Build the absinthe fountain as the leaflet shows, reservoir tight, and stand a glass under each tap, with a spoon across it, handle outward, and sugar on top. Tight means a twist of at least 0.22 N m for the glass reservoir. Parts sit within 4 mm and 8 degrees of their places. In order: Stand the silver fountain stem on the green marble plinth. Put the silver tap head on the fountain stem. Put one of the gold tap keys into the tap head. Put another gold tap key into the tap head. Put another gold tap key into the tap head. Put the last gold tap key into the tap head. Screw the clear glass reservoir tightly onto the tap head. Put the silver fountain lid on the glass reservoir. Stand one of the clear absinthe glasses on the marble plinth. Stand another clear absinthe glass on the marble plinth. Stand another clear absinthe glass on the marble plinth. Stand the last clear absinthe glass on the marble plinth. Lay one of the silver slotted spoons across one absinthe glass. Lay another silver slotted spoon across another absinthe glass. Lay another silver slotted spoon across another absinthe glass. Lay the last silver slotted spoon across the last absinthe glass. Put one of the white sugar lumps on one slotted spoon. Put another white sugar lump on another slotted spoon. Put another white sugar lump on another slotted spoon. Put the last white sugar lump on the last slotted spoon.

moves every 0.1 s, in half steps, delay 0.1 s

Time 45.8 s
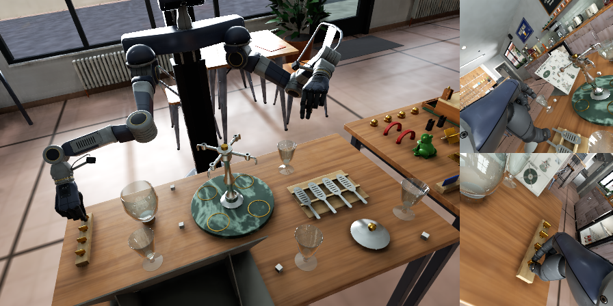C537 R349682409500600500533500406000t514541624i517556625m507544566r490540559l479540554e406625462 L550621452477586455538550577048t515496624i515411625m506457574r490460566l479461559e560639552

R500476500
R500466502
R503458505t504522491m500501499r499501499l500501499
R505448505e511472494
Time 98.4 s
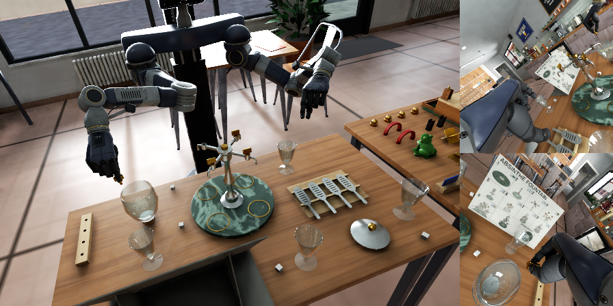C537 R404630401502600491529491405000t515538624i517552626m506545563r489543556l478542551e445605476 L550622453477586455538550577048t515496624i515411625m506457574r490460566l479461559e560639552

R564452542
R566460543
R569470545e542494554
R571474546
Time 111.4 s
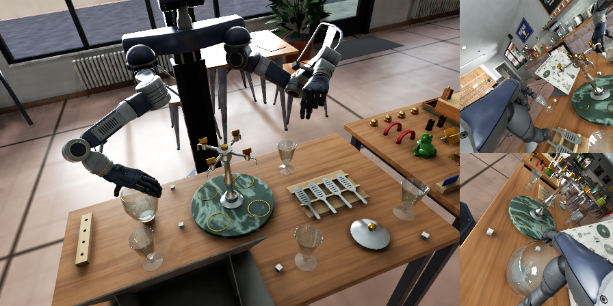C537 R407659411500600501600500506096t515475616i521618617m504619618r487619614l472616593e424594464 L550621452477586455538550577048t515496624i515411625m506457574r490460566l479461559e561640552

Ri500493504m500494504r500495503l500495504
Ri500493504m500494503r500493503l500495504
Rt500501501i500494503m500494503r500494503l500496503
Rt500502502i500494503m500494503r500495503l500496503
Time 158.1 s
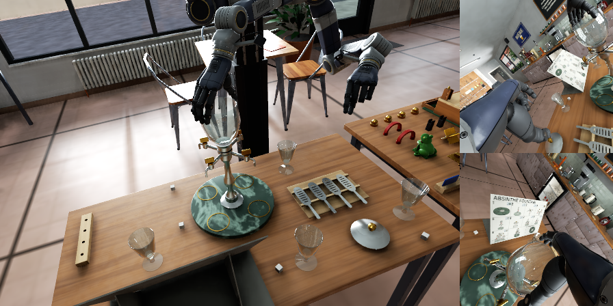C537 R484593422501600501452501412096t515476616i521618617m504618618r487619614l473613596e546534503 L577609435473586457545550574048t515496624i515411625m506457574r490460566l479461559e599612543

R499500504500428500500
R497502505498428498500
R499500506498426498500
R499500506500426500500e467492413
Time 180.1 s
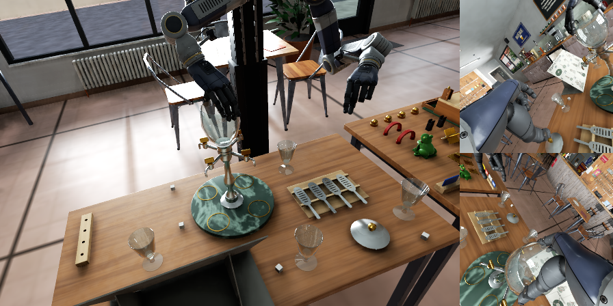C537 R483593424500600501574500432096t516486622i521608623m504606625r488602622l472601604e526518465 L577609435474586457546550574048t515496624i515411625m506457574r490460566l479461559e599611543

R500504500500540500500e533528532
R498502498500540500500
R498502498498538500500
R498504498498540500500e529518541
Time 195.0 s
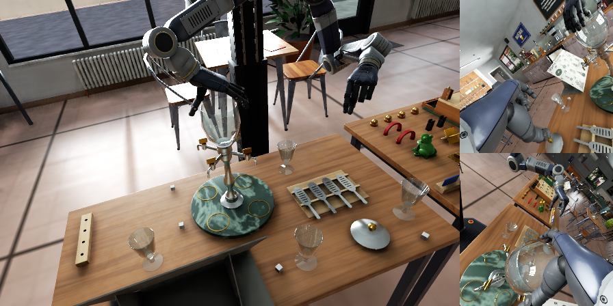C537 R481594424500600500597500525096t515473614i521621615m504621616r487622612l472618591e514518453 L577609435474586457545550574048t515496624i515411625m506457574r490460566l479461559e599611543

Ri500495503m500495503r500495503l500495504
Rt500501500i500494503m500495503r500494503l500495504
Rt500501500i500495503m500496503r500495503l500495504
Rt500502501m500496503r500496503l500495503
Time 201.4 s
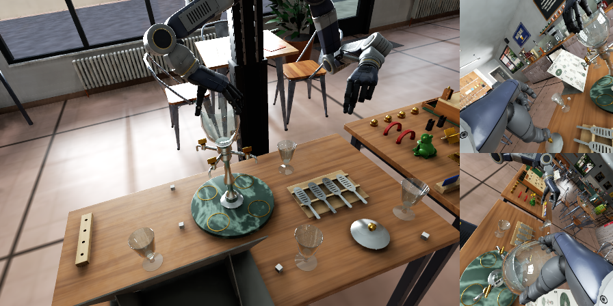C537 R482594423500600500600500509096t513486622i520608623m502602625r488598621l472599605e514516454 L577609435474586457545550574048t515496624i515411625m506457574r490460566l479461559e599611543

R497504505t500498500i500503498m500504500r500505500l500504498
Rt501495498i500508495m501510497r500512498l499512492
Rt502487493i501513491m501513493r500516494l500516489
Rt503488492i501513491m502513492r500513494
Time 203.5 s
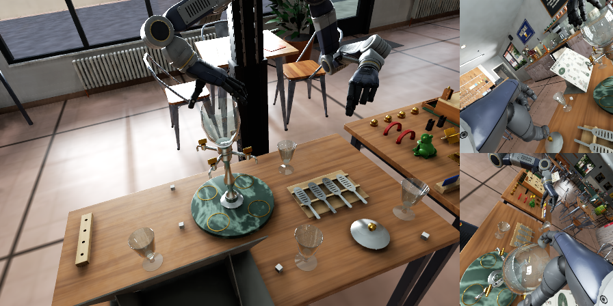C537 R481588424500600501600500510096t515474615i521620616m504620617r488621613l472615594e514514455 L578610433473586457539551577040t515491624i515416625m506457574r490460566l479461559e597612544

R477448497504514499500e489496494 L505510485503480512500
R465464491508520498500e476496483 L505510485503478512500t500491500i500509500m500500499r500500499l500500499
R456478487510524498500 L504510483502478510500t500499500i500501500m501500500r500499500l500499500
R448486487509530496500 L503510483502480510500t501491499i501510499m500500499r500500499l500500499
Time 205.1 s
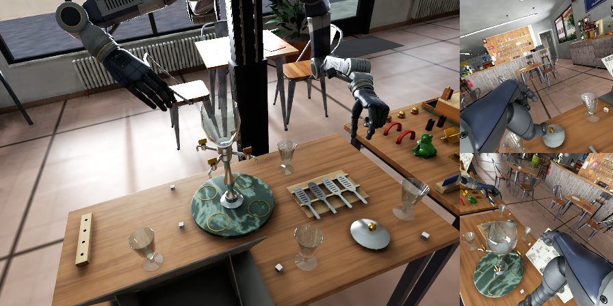C537 R443575412524595520573497431096t515474615i521620616m504620617r488621613l472615594e479514441 L583620417475581447471546584032t515485624i515421625m506457574r490460566l479461560e585615541

R468516484503532487500e458508495 L507512484503480512500
R468516484503530487500 L507510484502480510500
R468514482503530487500 L507510484502478510500
R470516484503532487500 L507510484503478512500
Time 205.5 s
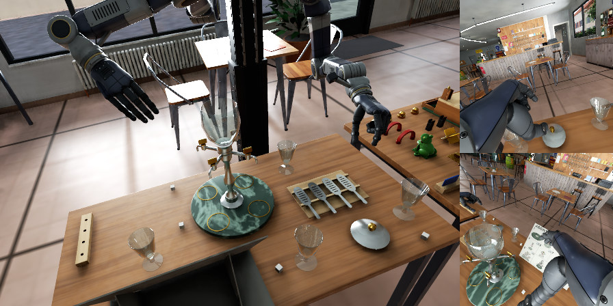C537 R436579408537591517554493416096t515474615i521620616m504620617r488621613l472615594e470516440 L584622413477580445454541579032t515485624i515421625m506457574r490460566l479461560e585615538

R472516483503532487500 L507510484503480512500
R472514483503532487500 L507510486503480512500
R472514483503532487500e470506502 L507510486503480512500
R472514483505530487500 L507510484503480512500
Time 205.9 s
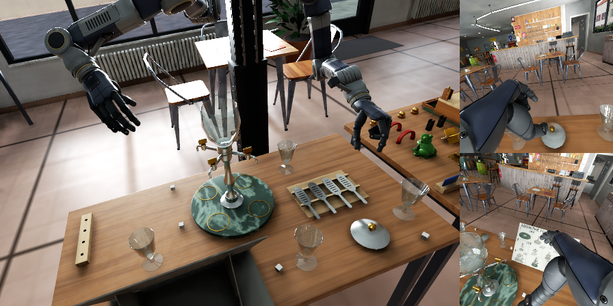C537 R430582403550586509531492405096t515474615i521620616m504620617r488621613l472615594e463519439 L585625409478579443439535572032t515485624i515421625m506457574r490460566l479461560e585614534

R472512483505530487500 L507510484502478510500
R470514484503532487500 L507510484502478510500
R470516484503532487500 L507512484503480512500
R472518485503532487500 L507512484503480512500
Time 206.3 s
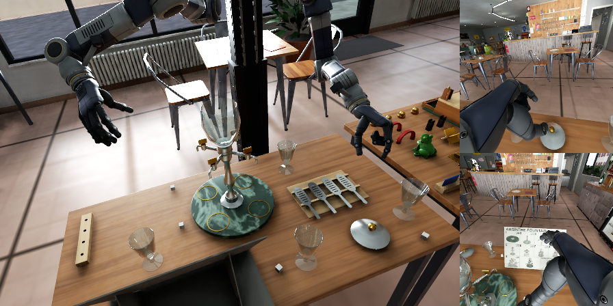C537 R424586399560580499508493401096t515474615i521620616m504620617r488621613l472615594e457521440 L587627404481579442426528561032t515485624i515421625m506457574r490460566l479461560e585614528

R474516485503532487500 L507512484503480512500
R474516483503530487500 L505510485503480512500
R472522482503530485500 L505508487502478510500
R470532482501528484500 L505508487502478510500
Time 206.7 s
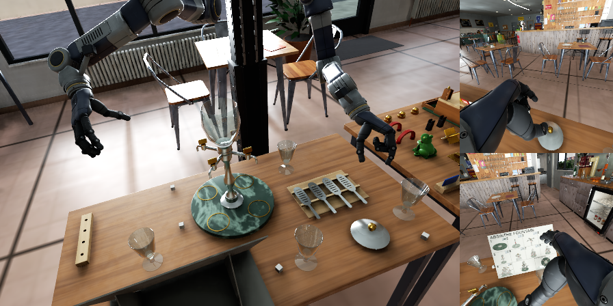C537 R418590394567573487484497401096t515474615i521620616m504620617r488621613l472615594e454524440 L588630400483578440416520550032t515485624i515421625m506457574r490460566l479461560e586612522

R467544480498526482500 L507510486503480512500
R467558478493524479500 L507510486503480512500
R468568474491522475500e458578505 L505508485503480512500
R470576474488520474500e463600510 L506510482503480512500e502478461
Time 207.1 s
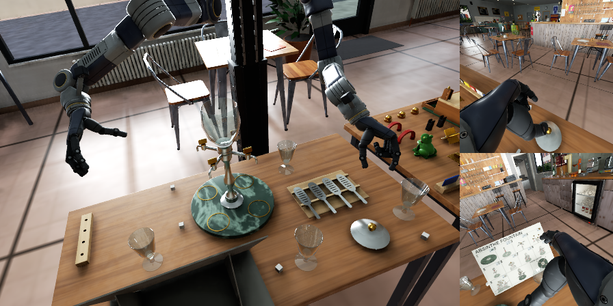C537 R410600388573562472465499406096t515474615i521620616m504620617r488621613l472615594e446532440 L589633397486578439407511536032t515485624i515421625m506457574r490460566l479461560e585610515

R472584473489520476500e463606520 L506510482502480510500
R474584473489520476500 L505514487504480509500e498492462
R476570474489518478500e463590537 L505506487502482510500
R483552485490514484500 L505508493502488508500
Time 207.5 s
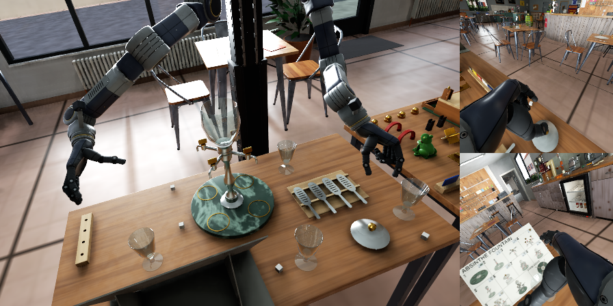C537 R404617381579544457452500412096t515474615i521620616m504620617r488621613l472615594e437553445 L590635392489579439402503522032t515485624i515421625m506457574r490460566l479461560e585605508

R494530491494508489500 L503500495501492504500
R499512496
hold
R502498502
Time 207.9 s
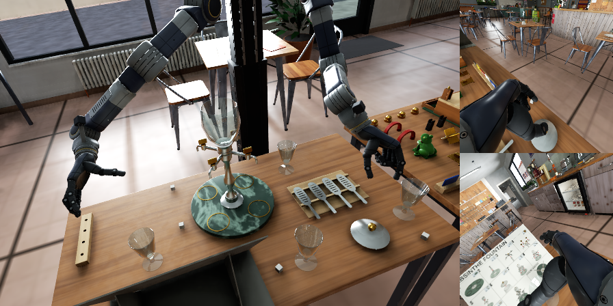C537 R402623378579537452448500415096t515474615i521620616m504620617r488621613l472615594e432564450 L591636391490579439401501516032t515485624i515421625m506457574r490460566l479461560e584604504

hold
hold
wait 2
R503496503
R505496503
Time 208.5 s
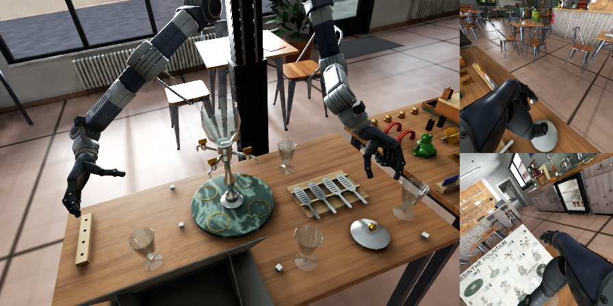C537 R402624378579537452448500415096t515474615i521620616m504620617r488621613l472615594e432564450 L591636391490579439401501517032t515485624i515421625m506457574r490460566l479461560e584604504

hold
hold
hold
Re508514498
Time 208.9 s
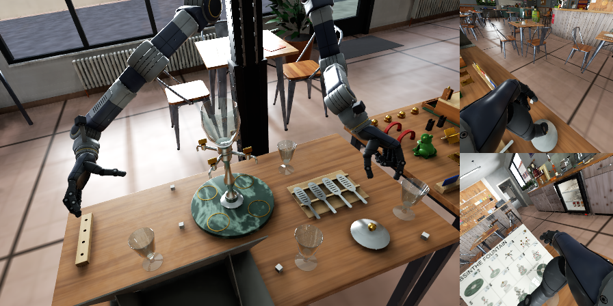C537 R403623378579537452448500415096t515474615i521620616m504620617r488621613l472615594e433564450 L591636391490579439401501517032t515485624i515421625m506457574r490460566l479461560e584604504

Re518526498
Re521532502
Re517532504
Re516532507
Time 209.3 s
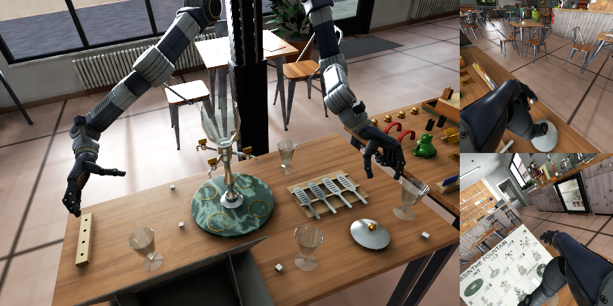C537 R402623378579538452448500415096t515474615i521620616m504620617r488621613l472615594e436568450 L591636391490579439401501517032t515485624i515421625m506457574r490460566l479461560e584604504

Re514532509
R501498504e513532512
Re511534514
Re509532514
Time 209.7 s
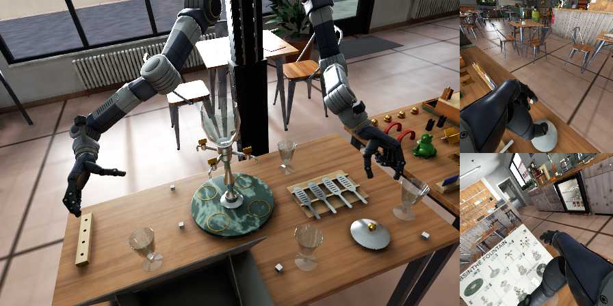C537 R402623378579538452448500415096t515474615i521620616m504620617r488621613l472615594e439575451 L591636391490579439401501517032t515485624i515421625m506457574r490460566l479461560e584604504

Re508530517
Re506530519
Re502528520
Re500528520
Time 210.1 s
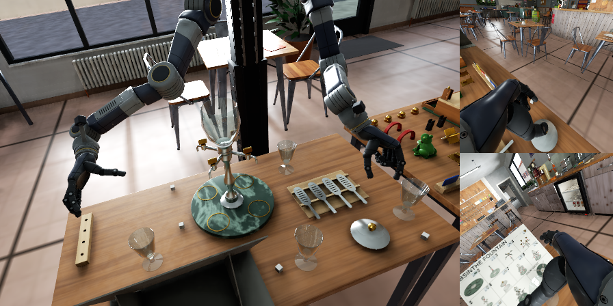C537 R402623378579538452448500414096t515474615i521620616m504620617r488621613l472615594e441582455 L591636391490579439401501517032t515485624i515421625m506457574r490460566l479461560e584604504

Re499526523
Re497524523
Re495522524
Re493520526
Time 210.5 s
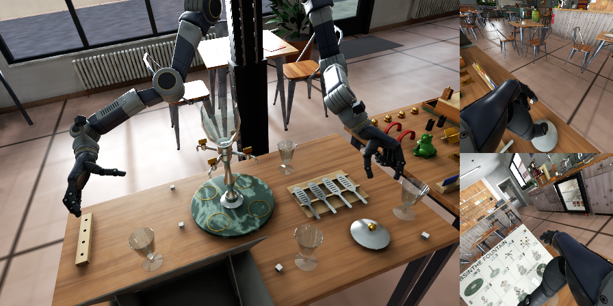C537 R402623378579538452448500414096t515474615i521620616m504620617r488621613l472615594e441587459 L591636391490579439401501517032t515485624i515421625m506457574r490460566l479461560e584604504

Re491518526
Re491518524
Re489516525
Re489512523
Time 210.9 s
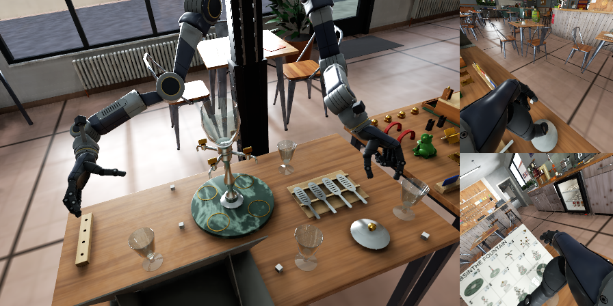C537 R402623378579538452448500414096t515474615i521620616m504620617r488621613l472615594e439592465 L591636391490579439401501517032t515485624i515421625m506457574r490460566l479461560e584604504

hold
hold
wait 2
Rt500502502i500497502m500499501r500496501
Rt501506504i501493505m501495503r499473505l500490507
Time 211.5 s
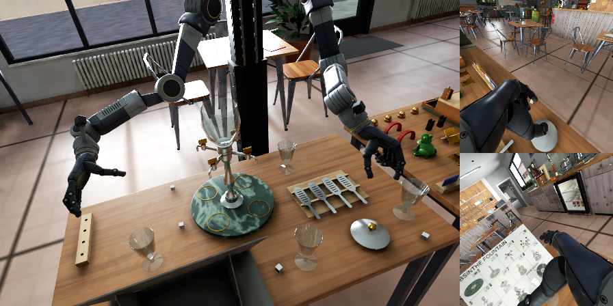C537 R402623378579537452448500415096t515474615i521620616m504620617r488621613l472615594e438594468 L591636391490579439401501517032t515485624i515421625m506457574r490460566l479461560e584604504

Rt501510507i502491507m502490507r501432488l503453511
Rt502511507i502488507m502488508r502428464l506429489
Rt502509504i501492504r502450451l506438461
Rt499505502m501495502r502483466l503469456
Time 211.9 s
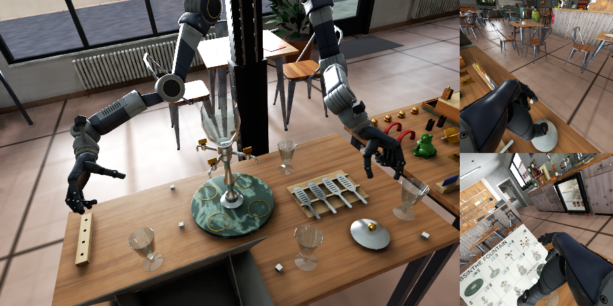C537 R402623378579537452448500415096t516482621i523611622m506612623r488557604l476569606e438594468 L591636391490579439401501517032t515485624i515421625m506457574r490460566l479461560e584604504

Ri500498501r501497487l501494475
Rm500499500
Rr500500498l501500498 L500500502
R502506502l501500498e498508502 L500508502e500506498
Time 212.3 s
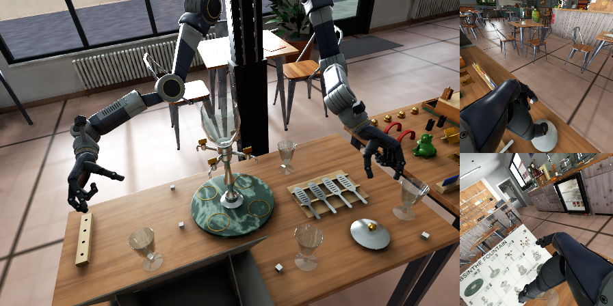C537 R402623378579537452448500415096t516488623i523605625m506607625r490540570l478538563e438594468 L591636391490579439401501517032t515485624i515421625m506457574r490460566l479461560e584604504

R502520502r500500498e498522502 L501520504e500520498
R501534504r500500498l500500498e500536500 L501534504e500534498
R501542504r500500498e500542500 L502544502e500542498
R502552502l500501499e498542500 L502552502e498544498
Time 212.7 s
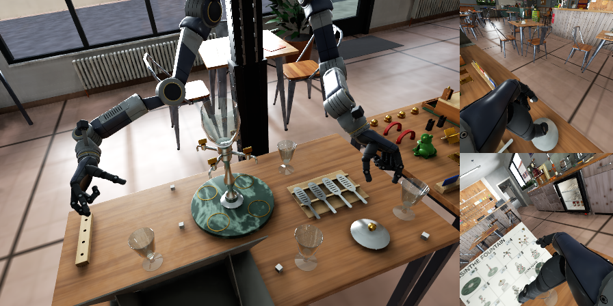C537 R402628378579537452448500415096t515488623i523606624m506606625r490540568l479538561e438598468 L591640391490579439401501517032t515485624i515421625m506457574r490460566l479461560e584608504

R502550502l500501499e496540499 L500550502e498542498
R500540502e498540498 L499544504e500540498
R501540504e500540500 L501542504e500540498
R501540504e500540500 L503542503e500540498
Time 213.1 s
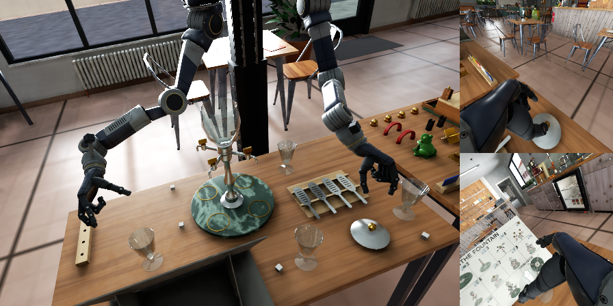C537 R402639378579537452448500415096t515488623i523606624m506606625r490540566l479539560e437607468 L590652391490579439401501517032t515485624i515421625m506457574r490460566l479461560e584618504

R502538502e500540500 L500540502e500540498
R502538502e500540498 L500538502e500540498
R502538502e500540498 L500538502e500540498
R500538502e500540500 L500538502e502540498
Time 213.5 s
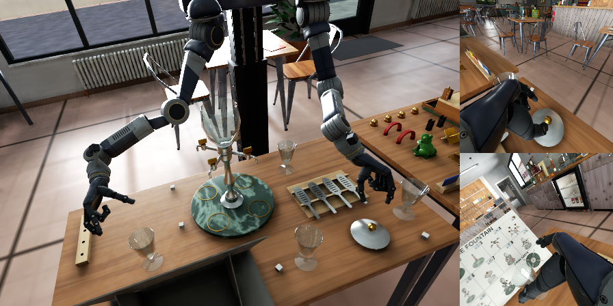C537 R402647378579537452448500415096t515488623i523606624m506606625r490540566l479539560e437617468 L591660391490579439401501517032t515485624i515421625m506457574r490460566l479461560e584627504

R500538502e500542500 L500540502e502540498
R501532504e502544500 L502534502e502540498
R503522503e506538499 L503524503e500534498
hold
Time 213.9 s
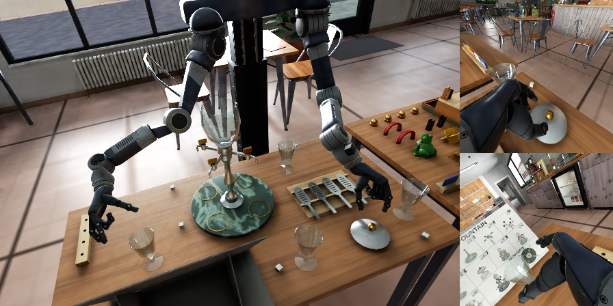C537 R402657378579537452448500415096t515488623i523606624m506606625r490540566l479539560e438626468 L590670391490579439401501517032t515485624i515421625m506457574r490460566l479461560e584637504

hold
hold
hold
hold
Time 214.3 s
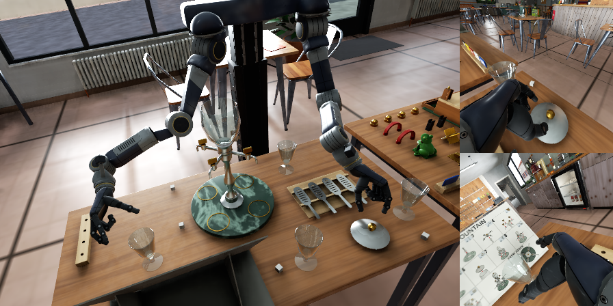C537 R403658378579537452448500415096t515488623i523606624m506606625r490540566l479539560e438628468 L591671391490579439401501517032t515485624i515421625m506457574r490460566l479461560e584639504

L500504498t500496500i500503500
L499508494t500494500i500505500r500500499l500500499
L498512490t501482497i501517497m500500497r500500498l500500498
L497518486t500495499i500505499m501500500r499500500l500500499
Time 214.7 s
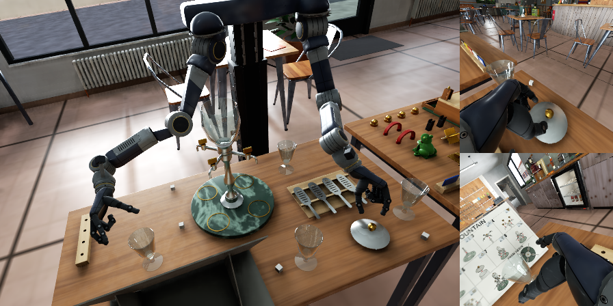C537 R403658378579537452448500415096t515488623i523606624m506606625r490540566l479539560e438628468 L590672390490579439401501517026t515481624i515425625m506457574r490460566l479461559e584638503

L496522482t500503500i500497500m500500501r500500501l500500501
L496524482m500500502r500500501
L496522482t500506501i499495501
L497520484
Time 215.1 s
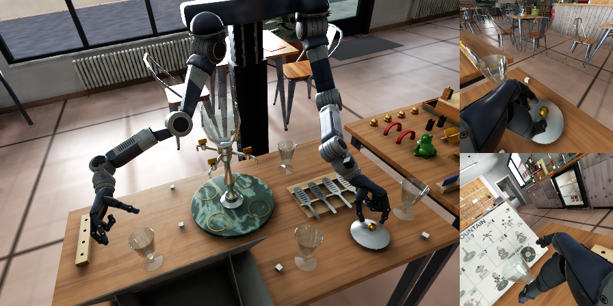C537 R403658378579537452448500415096t515488623i523606624m506606625r490540566l479539560e438628468 L589677386490579439401501517025t515481624i516425625m506457574r490460566l478461560e583636500

L497514488
L499510494
hold
L500500502
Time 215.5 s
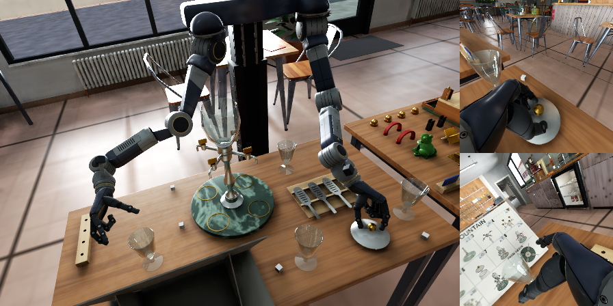C537 R403658378579537452448500415096t515488623i523606624m506606625r490540566l479539560e438628468 L589680383490579439401501517027t515482624i515424625m506457574r490460566l478461560e581634496

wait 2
Lt500495500i500505500
hold
Lt500495500i500505500
Lt500496500i500506500
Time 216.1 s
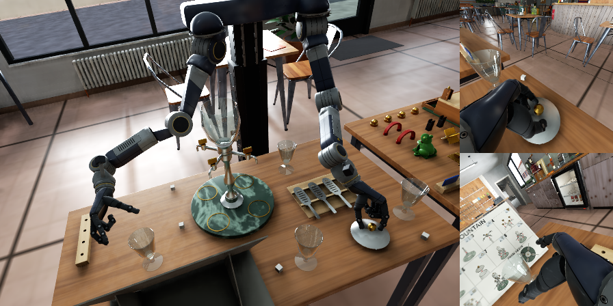C537 R403658378579537452448500415096t515488623i523606624m506606625r490540566l479539560e438628468 L589680383490579439401501517021t515478624i515428626m506457574r490460566l478461560e581633496

Lt500497500
Lt500497500i500506500
Lt500497500i500506500
Lt500496500i501506500
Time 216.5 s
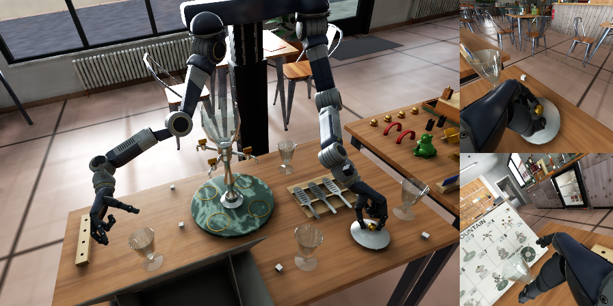C537 R403658378579537452448500415096t515488623i523606624m506606625r490540566l479539560e438628468 L589680383490579439401501517015t515475624i515434626m506457574r490460566l478461560e581633496

Lt500496500i500501499
Lt500496500
Lt500498500i500505499
Lt501490497i502513497m500500498r500500498l500500498
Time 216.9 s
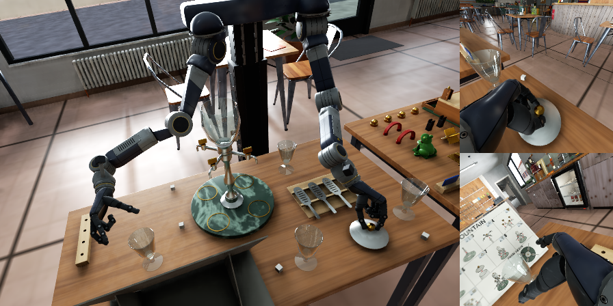C537 R403658378579537452448500415096t515488623i523606624m506606625r490540566l479539560e438628468 L589680383490579439401501517010t515471624i515436625m506457575r490460566l478461560e581633496

Lt501483494i503521493m500500497r500500497l501500497
Lt502480493i504521492m500500497
Lt502479493i504521492m500500497r500500497l501499497
Lm500500497r500500497
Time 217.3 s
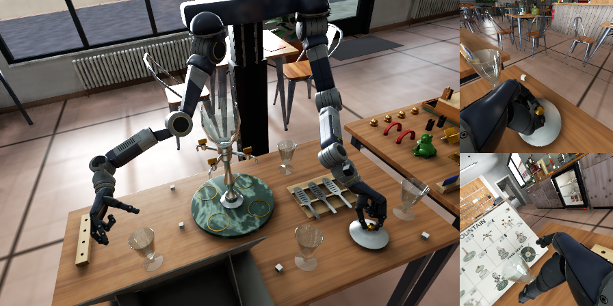C537 R403658378579537452448500415096t515488623i523606624m506606625r490540566l479539560e438628468 L589680383490579439401501517008t515470624i516439625m506456572r490460563l479461557e581633496

Lm500500497l500500498
Lm500500497r500500497l500500498
hold
Lm500500497r500499497l500499498
hold
Lm500500497r500499498l500499498
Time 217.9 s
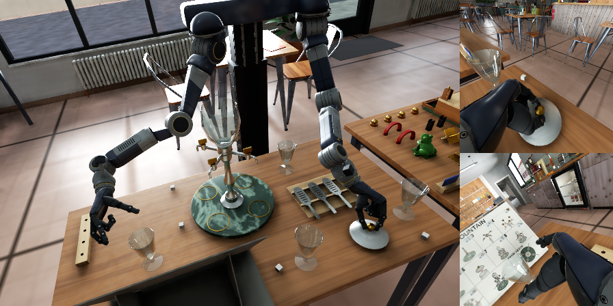C537 R403658378579537452448500415096t515488623i523606624m506606625r490540566l479539560e438628468 L589680383490579439401501517007t515470624i518439625m506456566r490460558l479460553e581633496

hold
L501494504
L503488503t503480493m500499498r499499499l500499499
L503474503
L500460502
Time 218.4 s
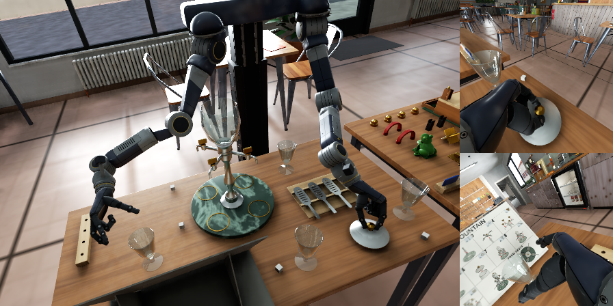C537 R403658378579537452448500415096t515488623i523606624m506606625r490540566l479539560e438628468 L589679383490579439401501517008t515470624i518439625m506456564r490459557l478459552e581634496

L498448502t504480494m500499500r500498499
L499442506
L496440509500504502500
L490436512500506502500
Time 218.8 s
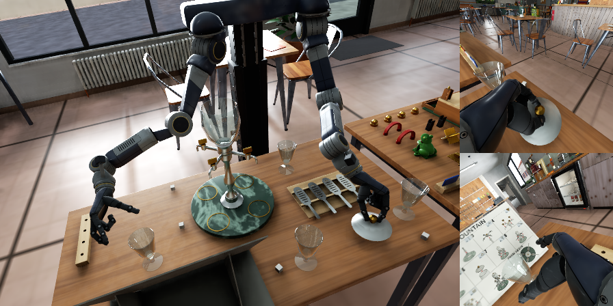C537 R403658378579537452448500415096t515488623i523606624m506606625r490540566l479539560e438628468 L588669384490579439401501517008t515470624i518439625m506455563r490457556l478458551e582634497

L481428516500508500500t505480493
L470422521500510500500
L466420524500512500500e508500498
R500498502 L467418526498512500500
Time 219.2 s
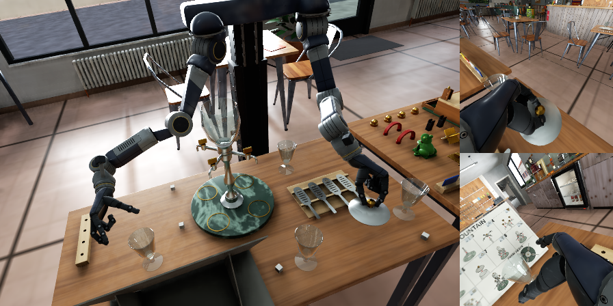C537 R403658378579537452448500415096t515488623i523606624m506606625r490540566l479539560e438628468 L584655387486579440403500523008t516470624i518439625m506455563r490457556l478458551e583635498

L469418525498512500500
L466418524500514500500
L464418524500514500500
L465418526500512500500
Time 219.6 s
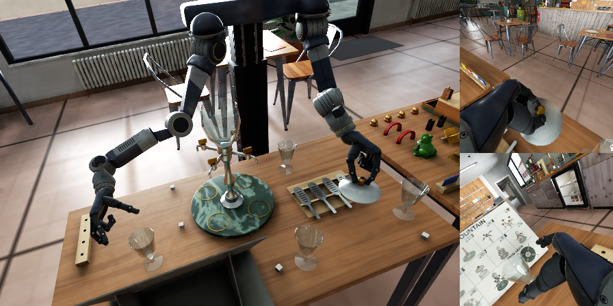C537 R403658378579537452448500415096t515488623i523606624m506606625r490540566l479539560e438629468 L576637392481579441405500532008t517470624i518439625m506455563r490457556l478458551e584634497

L467420526500512500500
L467420526500514500500e502472473
L465420526500516500500
L461424527500516500500
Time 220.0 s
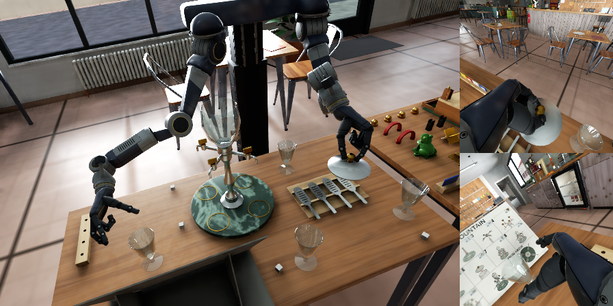C537 R402658378579537452448500415096t515488623i523606624m506606625r490540566l479539560e438629468 L568620397475579444409500541008t517470624i518439625m506455563r490457556l478458551e583630492

L452430527500518500500
L446436526500520500500
L442440527500522502500
L442440527500522502500
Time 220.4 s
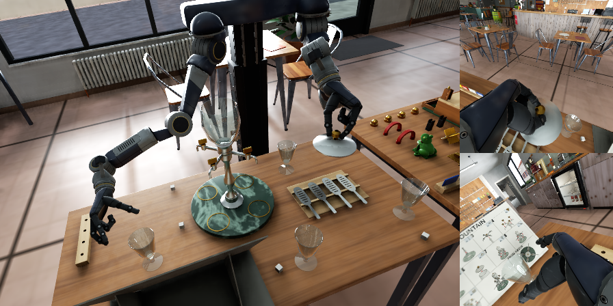C537 R402658378579537452448500415096t515488623i523606624m506606625r490540566l479539560e438628468 L558605402468579447415501553008t517470624i518439625m506455563r490457556l478458551e581624486

L442438527500522500500
L440436527500524500500e484458471
L440436527500524500500
L442436527500522500500
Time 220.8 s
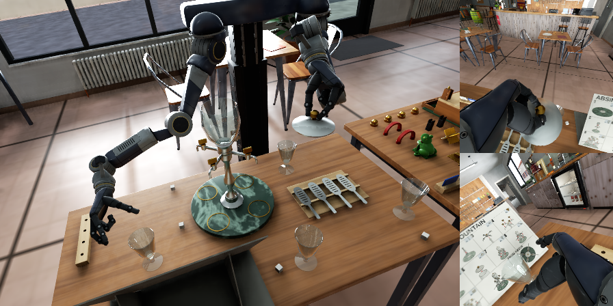C537 R402658378579537452448500415096t515488623i523606624m506606625r490540566l479539560e438628468 L546593407460579453424500565008t517470624i518439625m506455563r490457556l478458551e577616480

L442438527500522502500
L438440524500522500500
L434448524500520500500
L430458525498516500500
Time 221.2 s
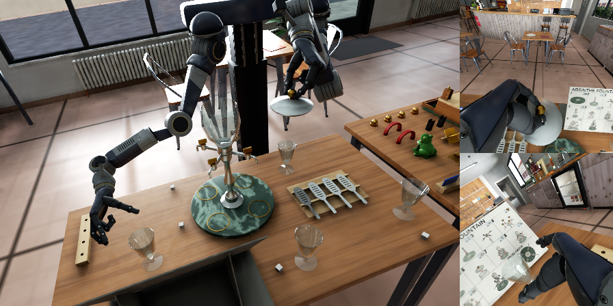C537 R402658378579537452448500415096t515488623i523606624m506606625r490540566l479539560e438628468 L530579413452579462437500578008t518470624i518439625m506455563r490457556l478458551e571606475

L425468524498512502500
L419480521e456472493
L415490522500502500500
L413496525
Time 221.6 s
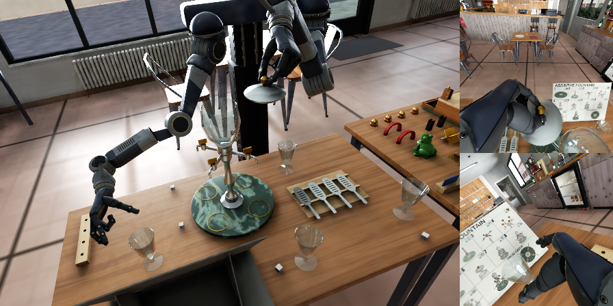C537 R402658378579537452448500415096t515488623i523606624m506606625r490540566l479539560e438629468 L513572418449579466444500583008t518470624i518439625m506455563r490457556l478458551e562599473

L415500522
L418506520
L427510514
L439514509
